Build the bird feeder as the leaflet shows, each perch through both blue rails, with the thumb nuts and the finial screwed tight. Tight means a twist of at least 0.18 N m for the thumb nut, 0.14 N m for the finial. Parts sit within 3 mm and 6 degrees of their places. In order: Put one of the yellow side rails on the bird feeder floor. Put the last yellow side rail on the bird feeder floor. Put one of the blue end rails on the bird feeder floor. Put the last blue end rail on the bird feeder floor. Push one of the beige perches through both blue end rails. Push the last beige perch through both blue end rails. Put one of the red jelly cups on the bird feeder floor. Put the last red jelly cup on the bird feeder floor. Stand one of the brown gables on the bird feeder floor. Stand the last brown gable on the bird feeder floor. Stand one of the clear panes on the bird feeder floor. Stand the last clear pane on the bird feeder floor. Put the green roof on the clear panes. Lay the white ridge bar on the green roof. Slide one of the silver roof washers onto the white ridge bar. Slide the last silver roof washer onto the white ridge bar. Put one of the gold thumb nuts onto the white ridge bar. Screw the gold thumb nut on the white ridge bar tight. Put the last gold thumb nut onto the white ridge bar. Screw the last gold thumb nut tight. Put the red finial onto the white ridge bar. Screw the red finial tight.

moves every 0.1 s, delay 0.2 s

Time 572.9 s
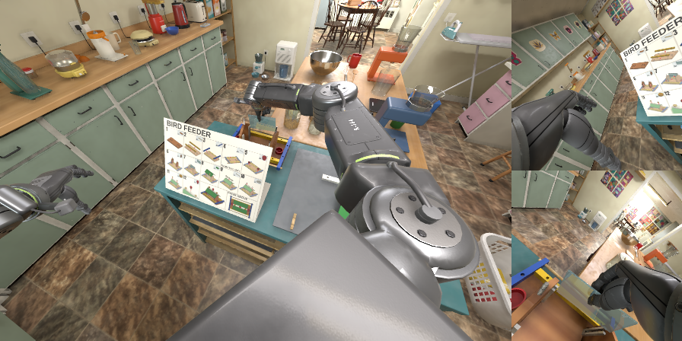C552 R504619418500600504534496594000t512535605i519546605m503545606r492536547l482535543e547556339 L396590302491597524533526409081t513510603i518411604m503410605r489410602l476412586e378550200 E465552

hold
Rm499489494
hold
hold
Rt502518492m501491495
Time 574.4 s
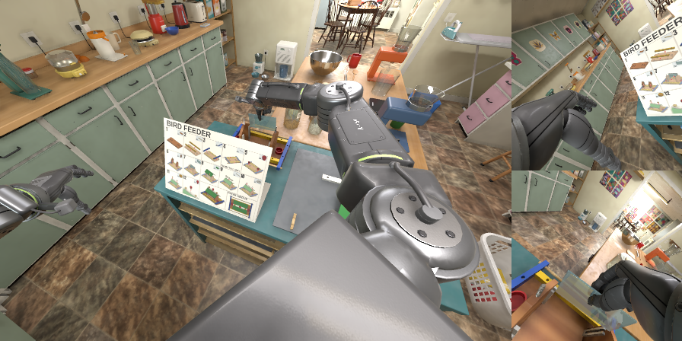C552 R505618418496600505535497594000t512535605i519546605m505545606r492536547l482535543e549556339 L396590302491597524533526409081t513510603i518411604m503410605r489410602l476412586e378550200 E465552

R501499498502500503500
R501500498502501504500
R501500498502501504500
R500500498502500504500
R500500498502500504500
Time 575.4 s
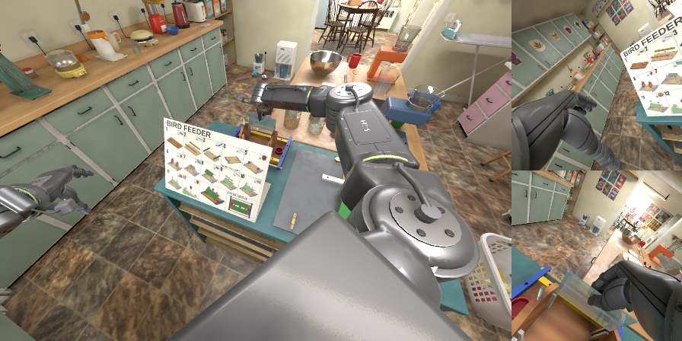C552 R505618418487599510536495593000t512535605i519546605m505545606r492536547l482535543e554556338 L396590302491597524533526409081t513510603i518411604m503410605r489410602l476412586e378550200 E465552

hold
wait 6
R500499498500501500500
hold
R500500499
R501501499
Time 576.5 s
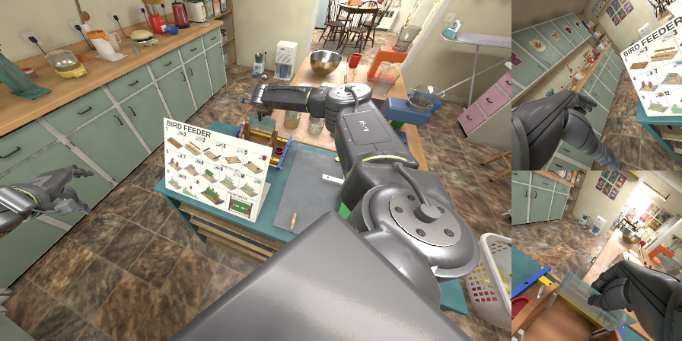C552 R505619418487599510536495593000t512535605i519546605m505545606r492536547l482535543e554556338 L396590302491597524533526409081t513510603i518411604m503410605r489410602l476412586e378550200 E465552

R501501499
R501501499
R500500499
R499500498
hold
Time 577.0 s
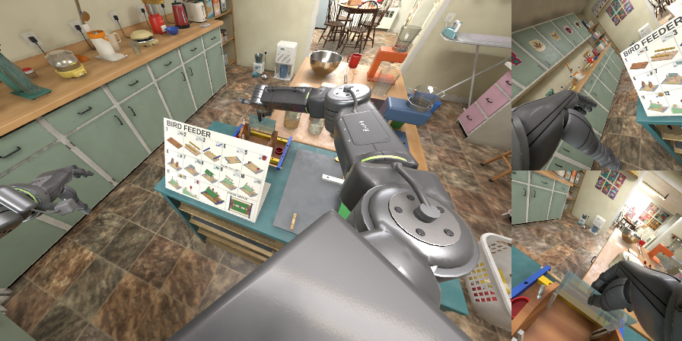C552 R505620418487599510536495593000t512535605i519546605m505545606r492536547l482535543e554557338 L396590302491597524533526409081t513510603i518411604m503410605r489410602l476412586e378550200 E465552

hold
hold
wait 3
Rt501518493i499491496m500490495
hold
hold
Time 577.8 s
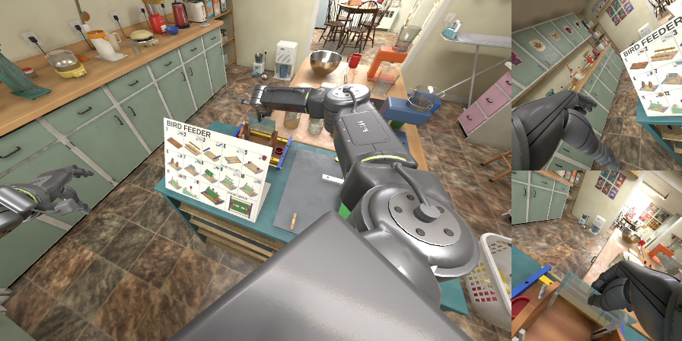C552 R504620418487599510536495593000t512535605i519546605m505545606r492536547l482535543e553557338 L396590302491597524533526409081t513510603i518411604m503410605r489410602l476412586e378550200 E465552

hold
R501500499
R501501499
hold
R500501498
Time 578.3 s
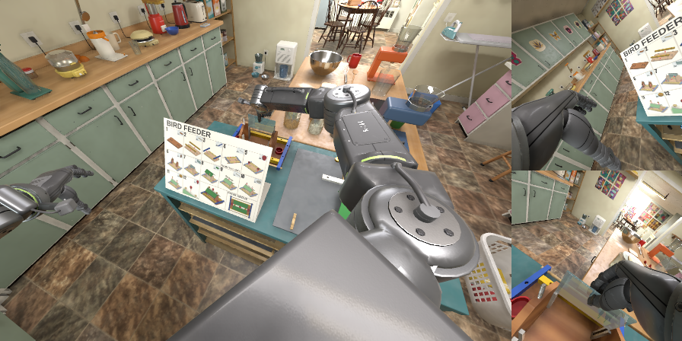C552 R504620418487599510536495593000t512534605i521545605m506545606r492536547l482535543e553557339 L396590302491597524533526409081t513510603i518411604m503410605r489410602l476412586e378550200 E465552

R500501498
R500502498500500499500
R500501499
R501501499
R501501499t502519493i497493497
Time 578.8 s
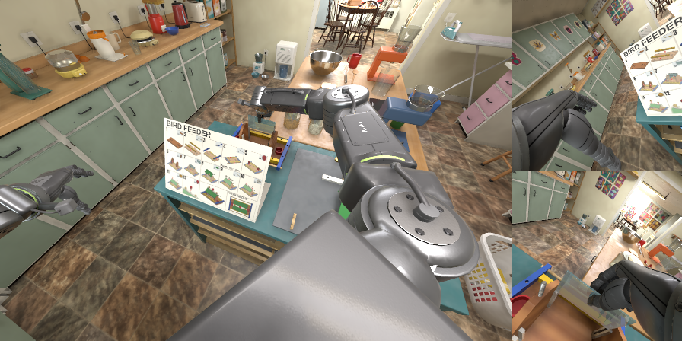C552 R504621418487599510536495593000t512534605i521545605m506545606r492536547l482535543e553558339 L396590302491597524533526409081t513510603i518411604m503410605r489410602l476412586e378550200 E465552

R500502499
R500502499
hold
Rt502519492i499491496m498490494
R500500498
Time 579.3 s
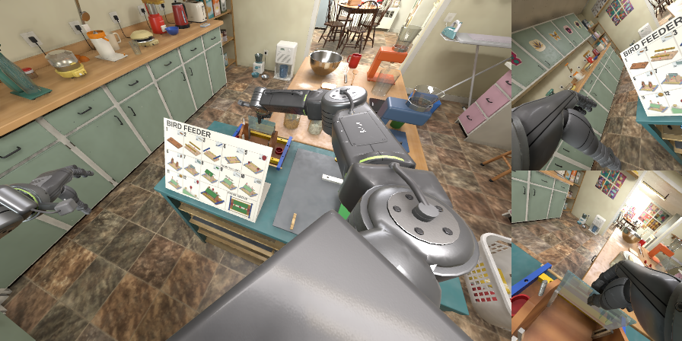C552 R504622418488599510536495593000t512535605i519545605m506545606r492536547l482535543e552558339 L396590302491597524533526409081t513510603i518411604m503410605r489410602l476412586e378550200 E465552

hold
Ri498492496m500491495
R501499499
hold
hold
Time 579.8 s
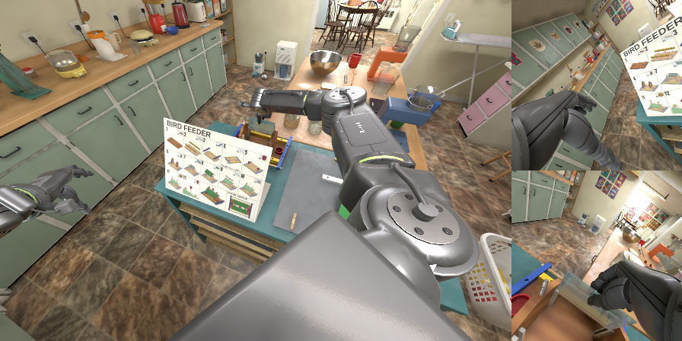C552 R504623418488599510536495593000t512535605i521545605m505545605r492536547l482535543e552558339 L396590302491597524533526409081t513510603i518411604m503410605r489410602l476412586e378550200 E465552

hold
R500499498
R500500498
R500502498
R500503498500500499500e494499501
R500504499
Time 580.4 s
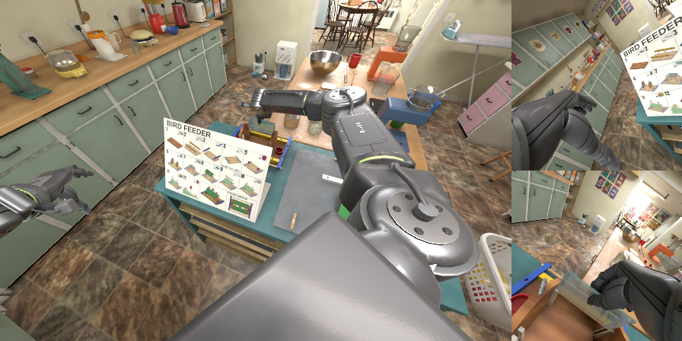C552 R504623418488599510536495593000t513535605i520545605m506545605r492536547l482535543e552558339 L396590302491597524533526409081t513510603i518411604m503410605r489410602l476412586e378550200 E465552

R500504499
R500504499499500500500
R500504499
R500504499
R500504499
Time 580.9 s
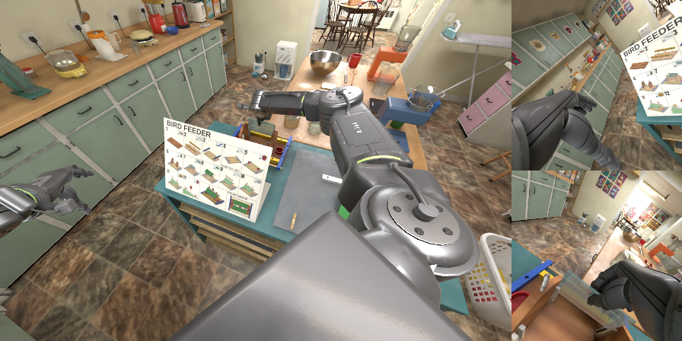C552 R504625418489599509536496593000t513535605i520545605m506545605r492536547l482535543e551558339 L396590302491597524533526409081t513510603i518411604m503410605r489410602l476412586e378550200 E465552

R501505499
R501505499
R501506498
R500506498
R500506498
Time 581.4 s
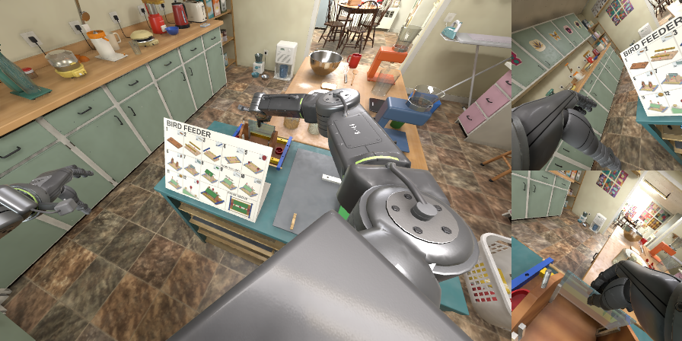C552 R504628418489599509537496593000t513535605i520545605m506545605r492536547l482535543e550560339 L396590302491597524533526409081t513510603i518411604m503410605r489410602l476412586e378550200 E465552

R501506498
R501507498
R501507498
R500507499
R500506499t503519492i498492497m498489494
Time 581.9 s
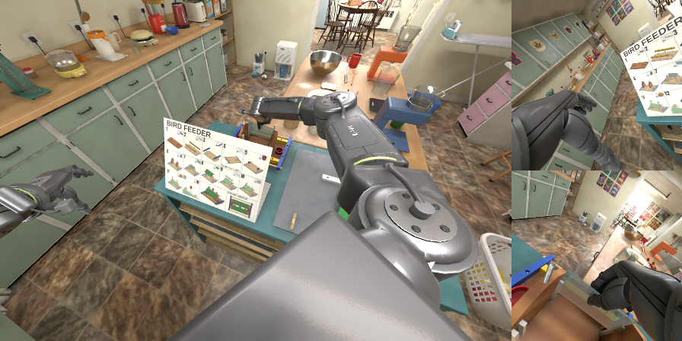C552 R504631418489599509536496593000t513535605i520545605m506545605r492536547l482535543e549561339 L396590302491597524533526409081t513510603i518411604m503410605r489410602l476412586e378550200 E465552

R500506499
R501506499
R501506499m501491496
R501506500
R500505499
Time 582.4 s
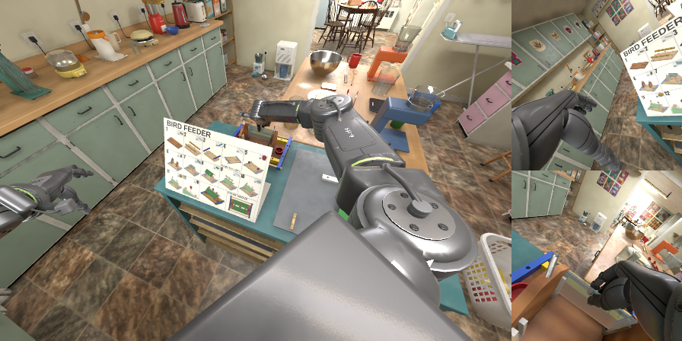C552 R504634418489599509536496593000t512535605i521545605m503545605r492536547l482535543e548563338 L396590302491597524533526409081t513510603i518411604m503410605r489410602l476412586e378550200 E465552

R500504499m499490495
hold
hold
hold
hold
hold
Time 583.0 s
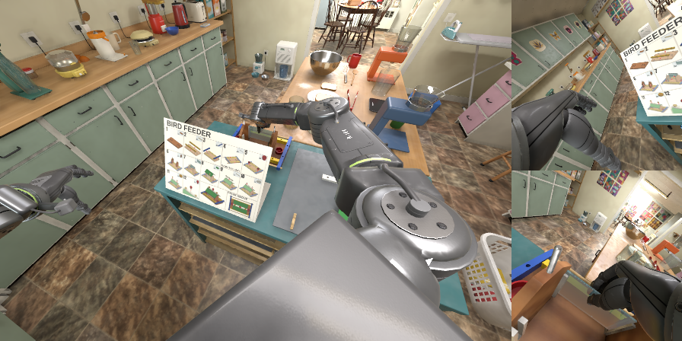C552 R504636418489599509536496593000t513535605i521546605m505545606r492536547l482535543e547565338 L396590302491597524533526409081t513510603i518411604m503410605r489410602l476412586e378550200 E465552

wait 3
R501500498
R500501498
hold
R500502499
hold
R500503499
hold
R501503499
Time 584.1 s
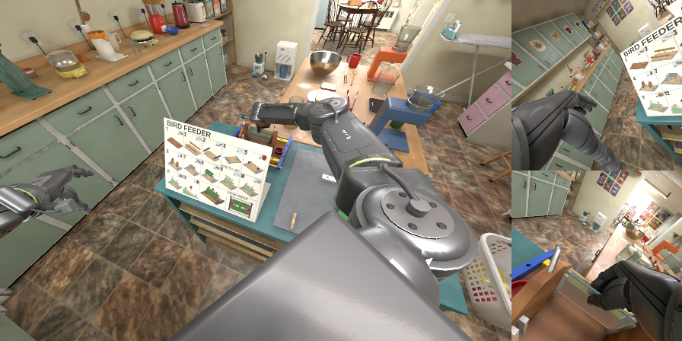C552 R504636418489599509536496593000t513535605i521546605m505545606r492536547l482535543e546565339 L396590302491597524533526409081t513510603i518411604m503410605r489410602l476412586e378550200 E465552

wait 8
R501503499499500500500t501509497i498496499m500495498
Rt501500500i500499500m500499500
Rt500499500i500501500m500501500
R500502499t500499500i501502500m500502500
Rt500498500i500503500m500502500
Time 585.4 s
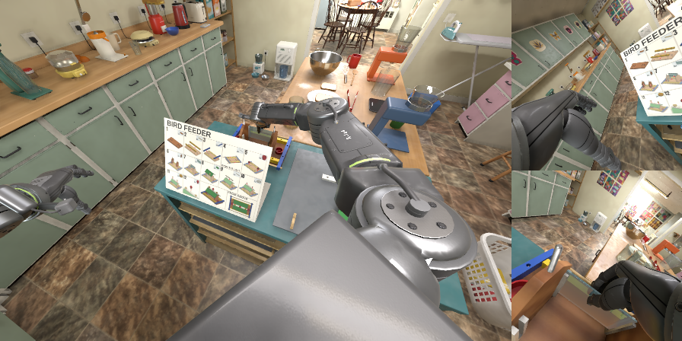C552 R504637419489599509536496593000t513534605i520546605m506546606r492536547l482535543e546565339 L396590302491597524533526409081t513510603i518411604m503410605r489410602l476412586e378550200 E465552

Rt500498500i500503500m500503500
Rt500491499i500508500m500508499r500500501l500500502
Rt499489499i500510500m500509499r500498505l500499503
Rt499491499i499507500r500499504l501498503
Ri499502500l500499504
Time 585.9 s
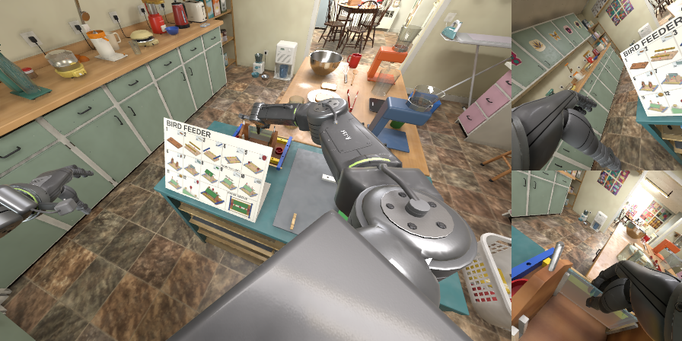C552 R504637418489599508536497593007t513530605i521550605m506550606r492536547l482535543e546565338 L396590302491597524533526409081t513510603i518411604m503410605r489410602l476412586e378550200 E465552

Rt500499500r500498503
Rr500498503l500500503
Rr500499503
hold
R501498499l500500501
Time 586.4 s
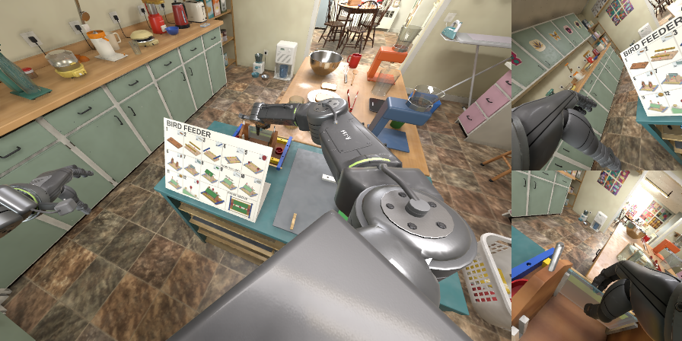C552 R504637418489599508536497593022t512522604i520556605m506557605r492533553l482533548e546565338 L396590302491597524533526409081t513510603i518411604m503410605r489410602l476412586e378550200 E465552

Rr500501501
R501498499
R501498499
R500493499
R500484499
R500476498
R501472498e507484502
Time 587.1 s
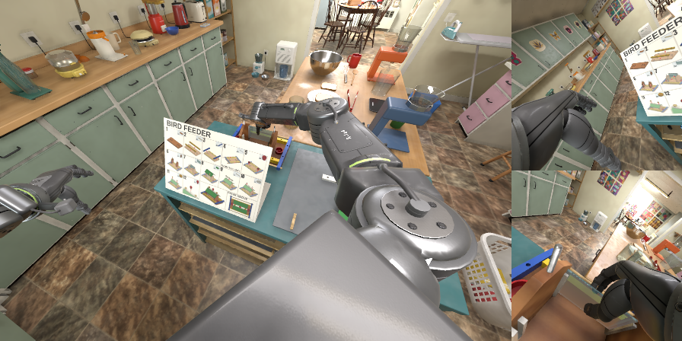C552 R504636418489599508536497593022t513522605i520556605m506557605r492534556l482533550e546565338 L396590302491597524533526409081t513510603i518411604m503410605r489410602l476412586e378550200 E465552

R500470498
R500469498
R499469498
R499470498
R500471498
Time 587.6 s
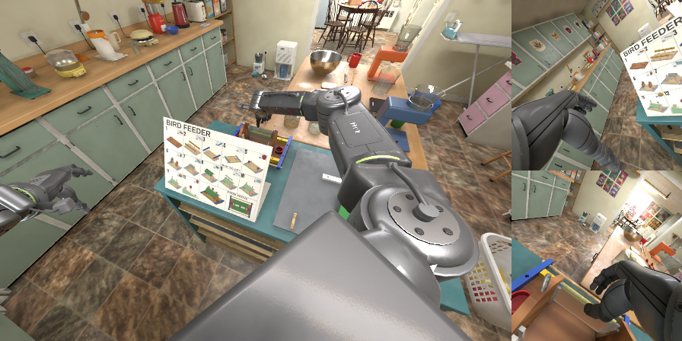C552 R504624418488599508537496593022t513522605i520556605m506557605r492534556l482533550e550558339 L396589302491597524533526409081t513510603i518411604m503410605r489410602l476412586e378550200 E465552

R501471498
R502474498
R501479498
R500486499
hold
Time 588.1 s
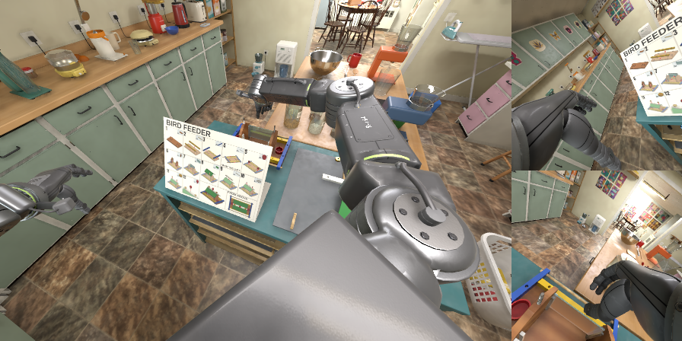C552 R504612418489599508537496593022t513522605i520556605m506557605r492534556l482533550e554553339 L396589302491597524533526409081t513510603i518411604m503410605r489410602l476412586e378550200 E465552

hold
hold
R506499496
R514499492
R525499487500500501500e527495494
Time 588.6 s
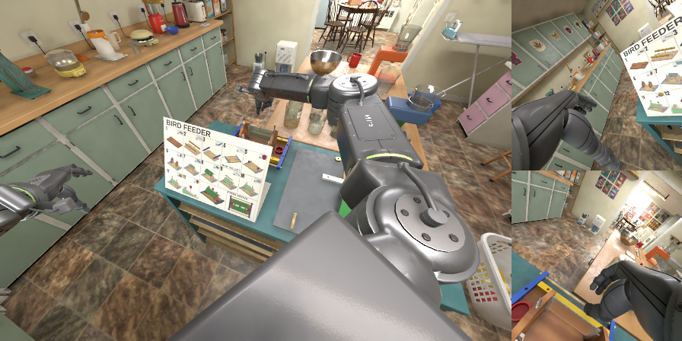C552 R504608418489599508536497593022t513522605i520556605m506557605r492534556l482533550e554551339 L396589302491597524533526409081t513510603i518411604m503410605r489410602l476412586e378550200 E465552

R534499482
R540498481500499502500
R542499481
R541499481
R541499481499500501500
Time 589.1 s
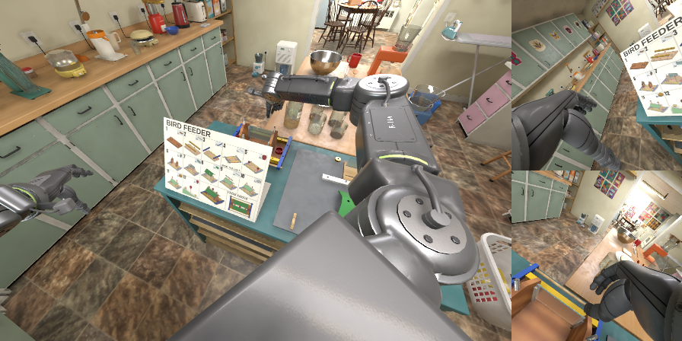C552 R516608412487599509536497593022t513522605i520556605m506557605r492534556l482533550e567550335 L396590302491597524533526409081t513510603i518411604m503410605r489410602l476412586e378550200 E465552

R542498482
R543498482500500502500
R541498483
R540499483
R539501483499500501500
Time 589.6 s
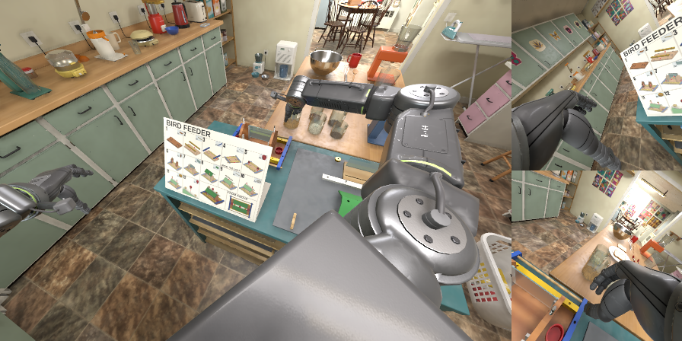C552 R535608405485598509536497593022t513522605i520556605m506557605r492534556l482533550e584551326 L396590302491597524533526409081t513510603i518411604m503410605r489410602l476412586e378550200 E465552

R540504482
R540507481
R541509481
R542509482500500501500
R543508483
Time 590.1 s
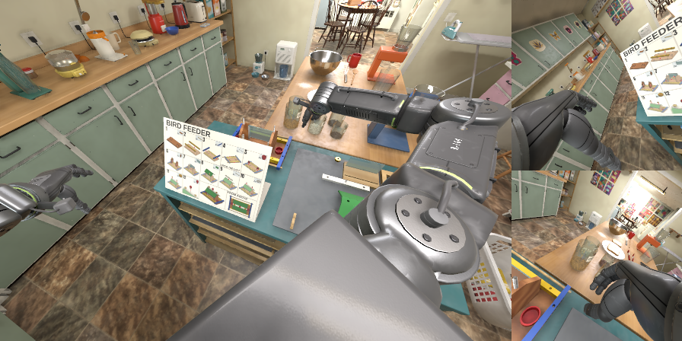C552 R552610397484598508536498593022t513522605i520556605m506557605r492534556l482533550e598552315 L396590302491597524533526409081t513510603i518411604m503410605r489410602l476412586e378550200 E465552

R543507482
R542507482
R542507482500500501500e515502471
R542507482
R543506482
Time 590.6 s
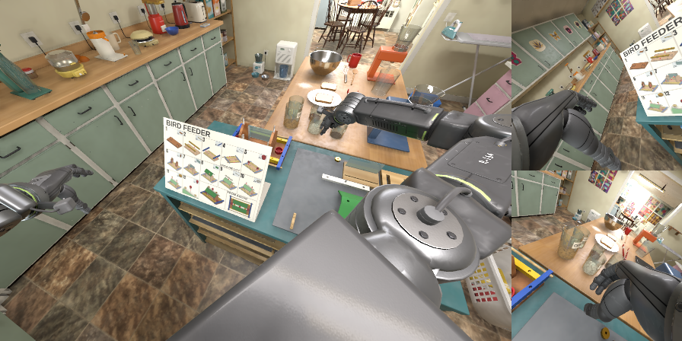C552 R571614390483598508536499593022t513522605i520556605m506557605r492534556l482533550e607552302 L396590302491597524533526409081t513510603i518411604m503410605r489410602l476412586e377550200 E465552

R543506481
R542506482e509501475
R540507483499500501500
R540507483
R541507483
